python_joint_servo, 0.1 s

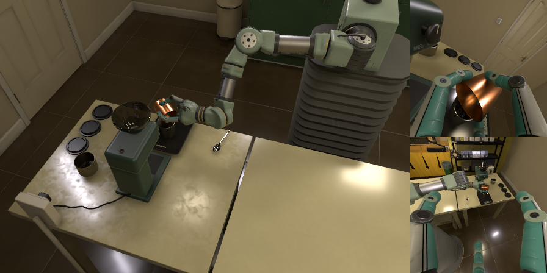R joints 97 34 -34 112 -106 101 -78, 415 -48 577, 29 82 -50, 79 -50 -36, 142, tips 0 -82 147, 71 41 147, -71 41 147. L joints 96 7 137 86 135 98 165, 682 474 188, 99 -1 -15, 13 -48 87, 55, tips 0 21 147, 19 -10 147, -56 -32 147. Torso joints 436. Camera 199 1299 1111, 23 -61 -76, -95 -32 -3
right.servo_j([1.693, 0.599, -0.595, 1.957, -1.858, 1.756, -1.367])
right.gripper.move(0.142)
right.move_thumb(0.000, -0.082, 0.147)
right.move_index(0.071, 0.041, 0.147)
right.move_middle(-0.071, 0.041, 0.147)
left.servo_j([1.667, 0.126, 2.387, 1.507, 2.352, 1.710, 2.883])
left.gripper.move(0.055)
left.move_thumb(0.000, 0.021, 0.147)
left.move_index(0.019, -0.010, 0.147)
left.move_middle(-0.056, -0.032, 0.147)
torso.move(0.436)

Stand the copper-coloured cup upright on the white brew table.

left.servo_j([1.700, 0.059, 2.280, 1.671, 2.378, 1.619, 2.754])
left.gripper.move(0.041)
left.move_thumb(0.000, 0.018, 0.146)
left.move_index(0.009, -0.011, 0.144)
left.move_middle(-0.039, -0.023, 0.148)
